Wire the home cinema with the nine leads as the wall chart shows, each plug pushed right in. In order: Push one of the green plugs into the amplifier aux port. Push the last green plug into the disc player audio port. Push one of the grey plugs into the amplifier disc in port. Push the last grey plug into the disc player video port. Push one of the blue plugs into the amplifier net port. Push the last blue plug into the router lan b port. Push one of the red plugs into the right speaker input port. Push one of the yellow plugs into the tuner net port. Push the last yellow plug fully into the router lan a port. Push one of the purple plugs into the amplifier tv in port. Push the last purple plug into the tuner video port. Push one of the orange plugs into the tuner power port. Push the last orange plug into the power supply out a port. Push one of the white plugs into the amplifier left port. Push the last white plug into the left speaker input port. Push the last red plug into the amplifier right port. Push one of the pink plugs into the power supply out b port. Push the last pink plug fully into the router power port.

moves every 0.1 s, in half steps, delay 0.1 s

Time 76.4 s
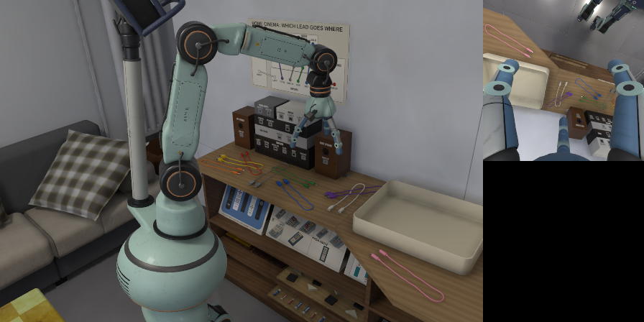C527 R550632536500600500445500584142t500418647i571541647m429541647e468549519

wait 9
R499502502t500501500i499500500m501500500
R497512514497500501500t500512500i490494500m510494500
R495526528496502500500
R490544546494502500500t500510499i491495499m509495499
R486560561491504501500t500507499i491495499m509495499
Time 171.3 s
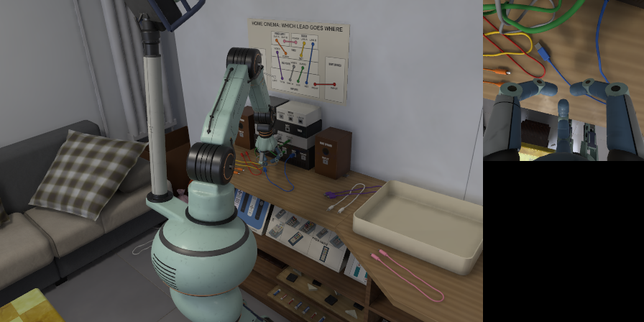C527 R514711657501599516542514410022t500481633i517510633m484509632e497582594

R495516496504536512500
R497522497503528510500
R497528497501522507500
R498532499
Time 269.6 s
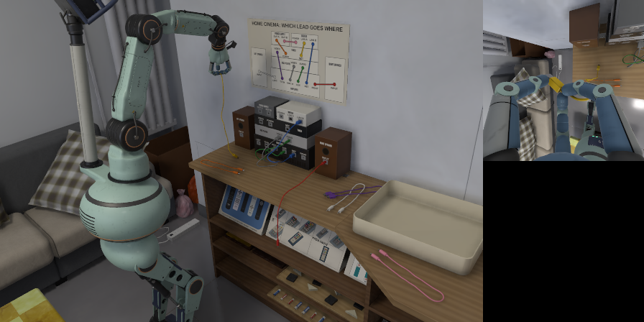C527 R467622714495587548517548414017t500465646i508501636m493502636e409553623

R540556460511522468500
R543554459510522465500
R544554460507522462500
R544556460503520460500
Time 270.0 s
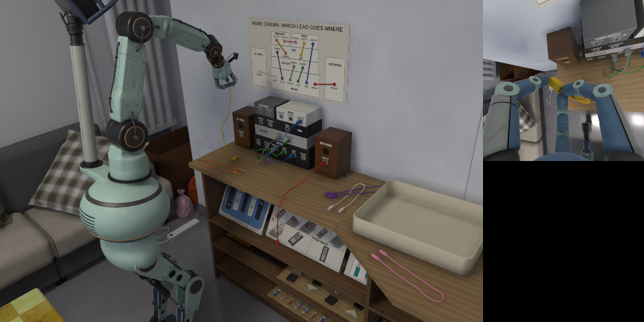C527 R477636704527580554515552416017t500465646i508501636m493502636e403550617

R544556462502520462500
R546556461500522463500
R549558459498522462500
R547558459494518461500
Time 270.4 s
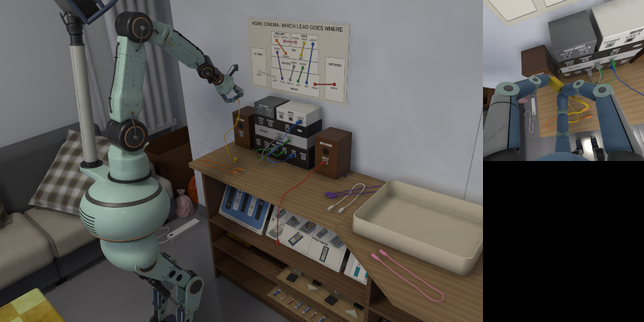C527 R488648696555568549516549414017t500465646i508501636m493502636e405551620

R546558461490516461500
R546558462486516460500
R547560465482516458500
R547560465480514459500
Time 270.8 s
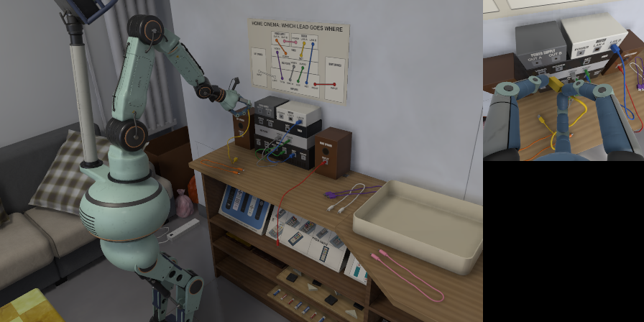C527 R497658688575554538518539410017t500465646i508501636m493502636e412555627

R546560467481512462500
R548562468479514461500
R549562470478514463500
R550560473480512464500
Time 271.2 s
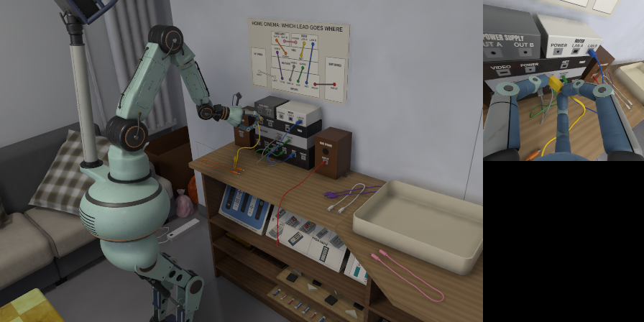C527 R508670680591535523517520403017t500465646i508501636m493502636e427568641

R552556478484512465500
R551544491491510470500
R548534500495508476500
R541524506499506482500
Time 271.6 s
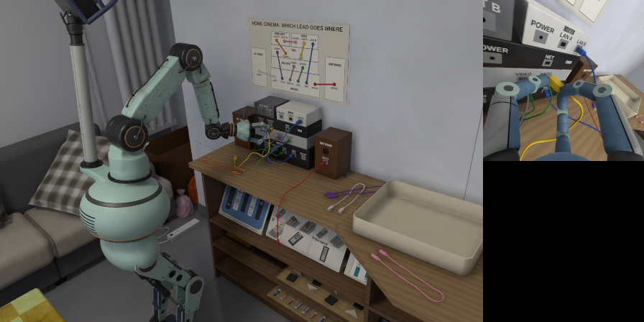C527 R519681675598515512512504401017t500465646i508501636m493502636e440588652

R535516510503504488500
R528508511503502493500
R520504510
R510502506503500499500
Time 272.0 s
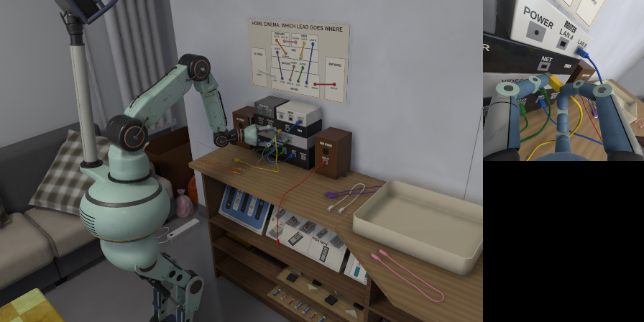C527 R527685677600504508508504400017t500465646i508501636m493502636e446599655

hold
hold
hold
hold
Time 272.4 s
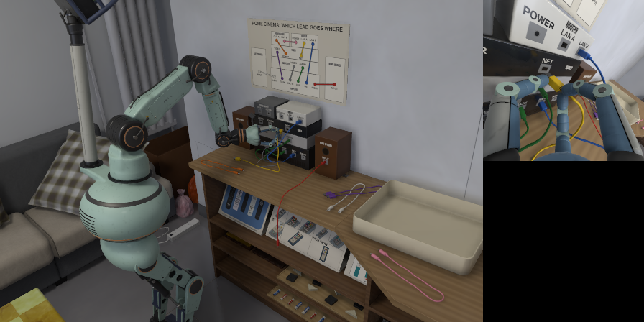C527 R528685677600504509508505400017t500465646i508501636m493502636e446599655

hold
Rt500507500
hold
Rt500507500
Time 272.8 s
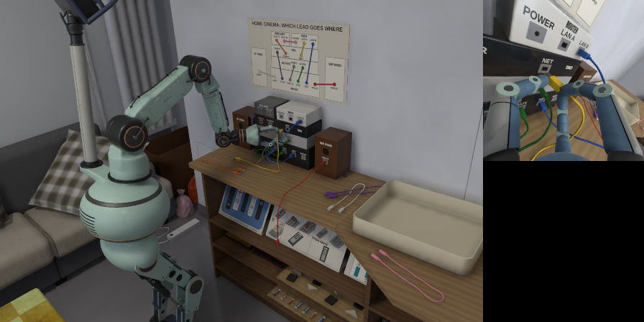C527 R528685677600504509508505400016t500467646i508501636m493502636e446599655

Rt500510497
Rt500512495
Rt500511495
hold
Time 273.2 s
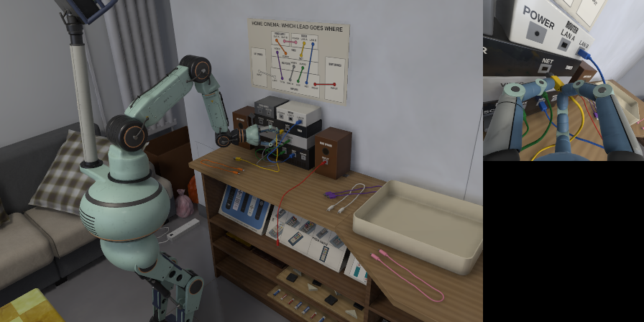C527 R528685677600504509508505400008t500479643i508501636m493502636e446599655

hold
hold
hold
hold
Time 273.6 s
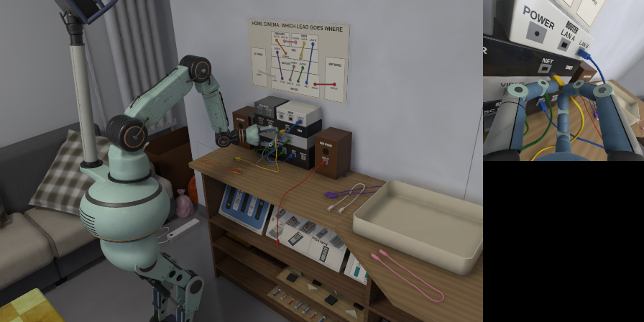C527 R528685677600504509508505400006t500482642i508502636m493503636e446599655

R503500503494498498500
R507502509488498497500
R509502510488498497500
R507500509490496498500
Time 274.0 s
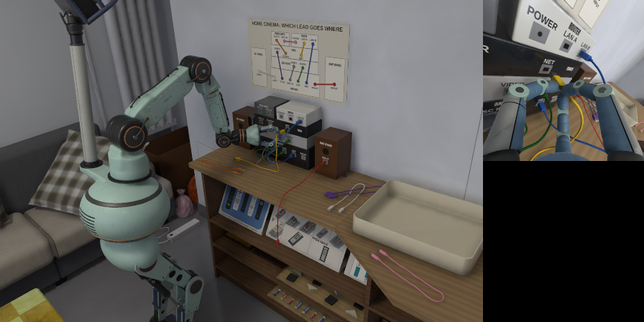C527 R529685678600503509509501400006t500483642i508502636m493503636e447600655

R506500507492496499500
R504500506494498498500
R501500503496500498500
R500500500
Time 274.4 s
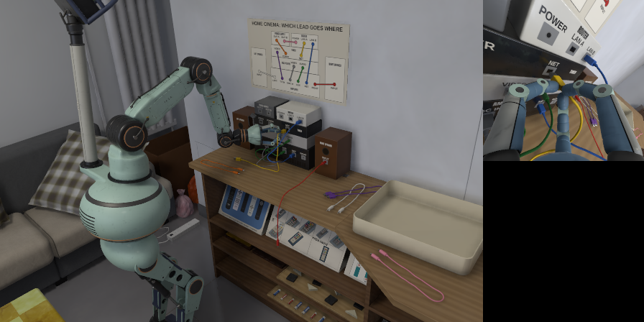C527 R530685680599502511511494401006t500483642i508502636m493503636e447601655

hold
hold
R501500503
R502500505
R504500506
